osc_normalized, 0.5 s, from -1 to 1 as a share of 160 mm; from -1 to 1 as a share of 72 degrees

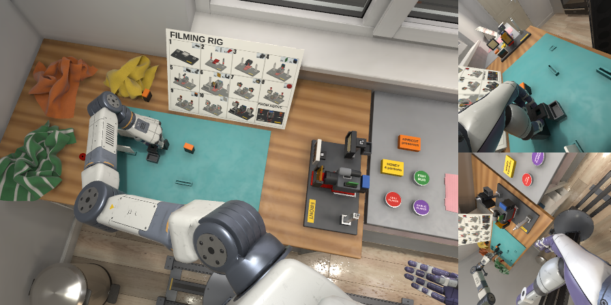R 365 -130 278, -47 88 4, 19 15 -97, 96, tips 15 -12 123, 21 106 124, 4 106 125, -13 107 122, -28 104 102. L 110 640 67, 0 0 -100, -54 84 0, 12, tips 15 -28 124, 15 -65 125, 7 -44 68, -10 -40 60, -21 -39 54. Base. Camera 38 188 1139, 21 23 -95, 74 -68 0

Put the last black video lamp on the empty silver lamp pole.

[0.000, 0.000, 0.000, 0.000, 0.000, 0.000, -1.00, 0.000, 0.000, 0.000, 0.000, 0.000, 0.000, 0.000, 0.000, 0.000, 0.000, 0.000, 0.000, 0.000, 0.000, 0.000, 0.046, -0.032, 0.174, 0.000, 0.000, 0.014, 1.00, 0.000, 0.000, 0.000, 0.000, 0.000, 0.000, 0.000, -0.007, -0.021, -0.006, -0.010, -0.011, -0.003, -0.008, -0.014, 0.000, 0.000, 0.000]
